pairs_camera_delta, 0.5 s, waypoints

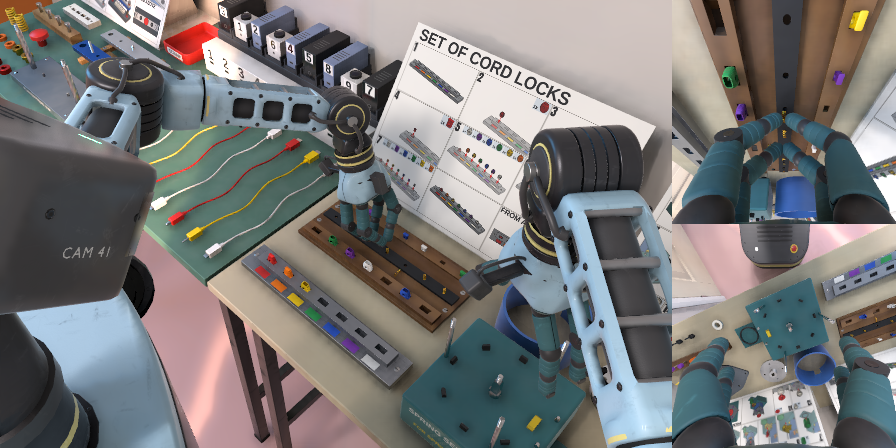R 197 108 637, 2 68 73, -40 -66 63, 112, tips 19 -66 131, 19 66 131, -19 66 131, -19 -66 131. L 67 15 1007, 26 81 52, 70 -53 48, 2, tips 18 9 131, 19 -9 131, -19 -8 131, -19 6 131. Base. Camera 791, -2 -68 -73

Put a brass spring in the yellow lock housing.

R: position x=+0 y=+0 z=+0 rotation rx=+0.1 ry=+0.0 rz=+0.0 | L: position x=-57 y=+23 z=-58 rotation rx=+0.2 ry=+0.1 rz=+0.0 grip=-2 thumb thumb_x=+0 thumb_y=-2 thumb_z=-1 index index_x=+0 index_y=+4 index_z=-2 middle middle_x=+0 middle_y=+2 middle_z=-1 ring ring_x=+0 ring_y=-2 ring_z=-1 | base forward=+0 left=+0 turn_left=+0.0
